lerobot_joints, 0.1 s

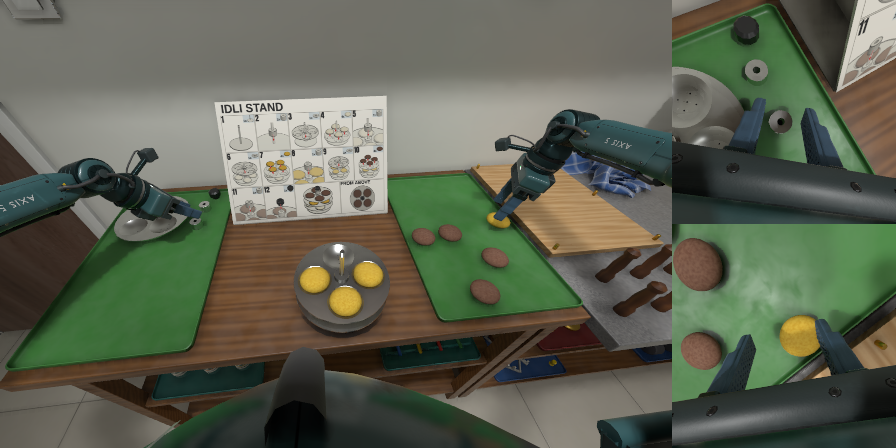R joints 92 55 -106 53 -70 75 -64, 560 -467 69, 10 17 -98, 86 -51 -1, 64. L joints 82 51 -95 70 -72 43 -32, 638 303 60, 47 -39 -79, -64 -76 0, 39. Torso joints 328. Base. Camera 111 -9 480, 72 -8 -69, -11 -99 0
{"right_j1.pos": 92.0, "right_j2.pos": 54.7, "right_j3.pos": -105.5, "right_j4.pos": 53.3, "right_j5.pos": -70.0, "right_j6.pos": 74.6, "right_j7.pos": -64.2, "right_grip.pos": 58, "left_j1.pos": 81.7, "left_j2.pos": 51.5, "left_j3.pos": -95.2, "left_j4.pos": 69.6, "left_j5.pos": -71.6, "left_j6.pos": 42.8, "left_j7.pos": -31.9, "left_grip.pos": 35, "t1.pos": 327.7, "forward.pos": 0.0, "left.pos": 0.0, "turn_left.pos": 0.0}

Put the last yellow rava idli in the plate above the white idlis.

{"right_j1.pos": 89.7, "right_j2.pos": 52.1, "right_j3.pos": -104.4, "right_j4.pos": 45.0, "right_j5.pos": -68.5, "right_j6.pos": 75.3, "right_j7.pos": -70.4, "right_grip.pos": 58, "left_j1.pos": 81.7, "left_j2.pos": 51.5, "left_j3.pos": -95.2, "left_j4.pos": 69.7, "left_j5.pos": -71.6, "left_j6.pos": 42.8, "left_j7.pos": -31.9, "left_grip.pos": 35, "t1.pos": 327.8, "forward.pos": -0.3, "left.pos": -0.2, "turn_left.pos": 0.0}
